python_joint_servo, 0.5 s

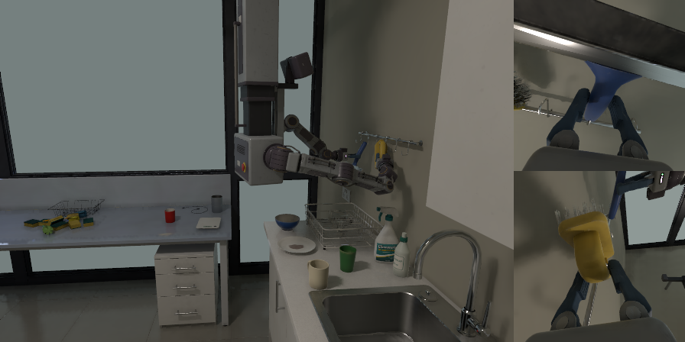R joints 79 21 62 26 -67 -31 -43, 607 -130 1393, 46 82 33, -88 47 6, 25. L joints 124 7 19 87 -10 48 -27, 627 111 1359, 97 -22 -1, 22 97 -1, 28. Torso joints 748. Base. Camera -421 -1389 1628, 28 94 -20, 96 -29 0
right.servo_j([1.381, 0.360, 1.083, 0.459, -1.168, -0.538, -0.749])
right.gripper.move(0.025)
left.servo_j([2.161, 0.114, 0.325, 1.522, -0.182, 0.832, -0.464])
left.gripper.move(0.028)
torso.move(0.748)
base.move(0.000, 0.000, 0.000)

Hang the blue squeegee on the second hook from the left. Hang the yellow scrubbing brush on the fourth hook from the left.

right.servo_j([1.404, 0.380, 1.022, 0.493, -1.169, -0.502, -0.713])
right.gripper.move(0.000)
left.servo_j([1.887, -0.018, 0.166, 1.184, -0.435, 1.095, -0.491])
left.gripper.move(0.000)
